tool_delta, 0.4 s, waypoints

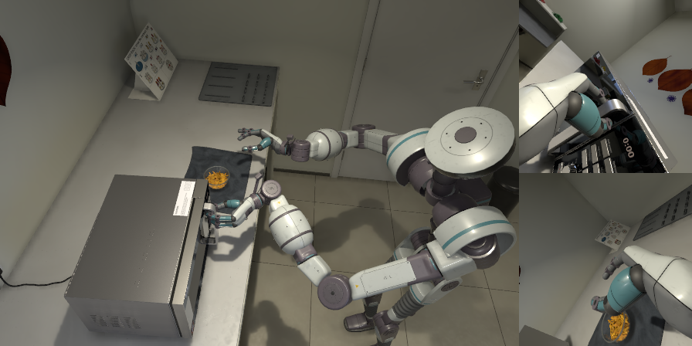R -46 1228 1306, -95 17 -28, -28 0 96, 89, tips 33 25 153, 30 96 155, 6 172 141. L -164 1216 917, -99 9 5, 5 -1 100, 1, tips 21 -44 151, 33 -68 152, 9 -61 148. Base. Camera 1439, 1 73 68, 100 -2 0

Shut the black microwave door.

R500500500500500500501t500500500i501501500 L500500500501500501506t500505500i500495500m501495500 B500500500
